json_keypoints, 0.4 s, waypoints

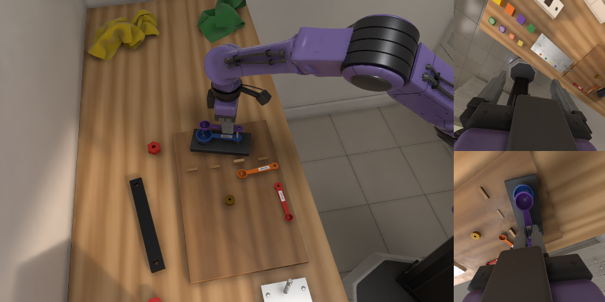R 339 -645 96, 0 0 -100, -68 -73 0, 14. L 526 -21 346, 0 0 -100, 0 -100 0, 94. Base. Camera 681 -154 848, -32 -47 -82, -81 59 -2
{"right": {"points": [339.1, -645.3, 216.2, 350.3, -632.9, 96.2, 327.2, -657.6, 96.3]}, "left": {"points": [525.6, -20.9, 465.5, 525.6, -77.9, 345.5, 525.5, 36.1, 345.5]}, "base": [0.0, 0.0, 0.000]}

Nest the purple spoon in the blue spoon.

{"right": {"points": [338.2, -645.5, 213.6, 345.0, -637.7, 93.6, 331.3, -652.2, 93.5]}, "left": {"points": [525.5, -21.3, 465.5, 525.5, -78.3, 345.5, 525.5, 35.7, 345.5]}, "base": [0.1, 0.0, 0.000]}
